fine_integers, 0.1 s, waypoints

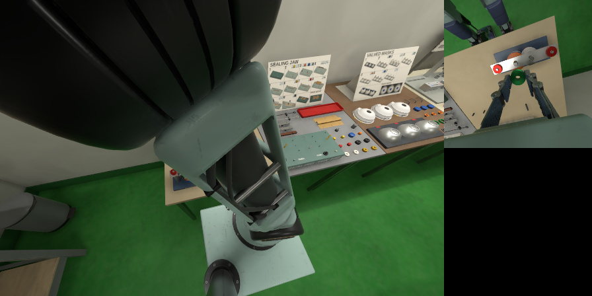R 332 158 170, 0 -1 -100, 5 100 -1, 36. Base. Camera -11 119 708, 54 -13 -83, -23 -97 0
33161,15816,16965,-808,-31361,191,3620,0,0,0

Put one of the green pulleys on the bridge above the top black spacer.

31973,17642,16905,-1362,-31288,83,2590,9,22,2
